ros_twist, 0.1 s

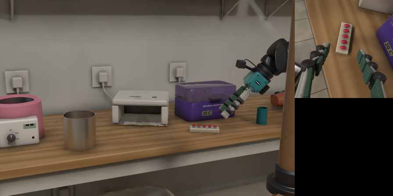R 697 363 79, -19 63 -75, 96 29 0, 60. Camera -490 158 389, 90 37 -22, 38 -92 1

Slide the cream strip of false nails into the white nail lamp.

twist: {linear: {x: -0.012, y: 0.046, z: -0.125}, angular: {x: 0.38, y: 0.14, z: 0.00}}
gripper: {position: 0.060}
